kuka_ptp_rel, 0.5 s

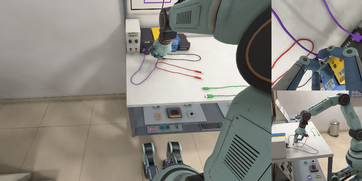R joints -6 10 92 -7 47 15, 560 43 34, 31 -3 -95, 95 -9 31, 21, tips 0 27 99, 14 6 129, -13 4 129. Torso joints 79. Base. Camera 74 205 451, 55 -4 -84, -7 -100 0

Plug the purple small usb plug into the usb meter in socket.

PTP_REL {A1 10.76, A2 -0.35, A3 2.53, A4 11.17, A5 -7.51, A6 -22.72}
GRIP(5.5)
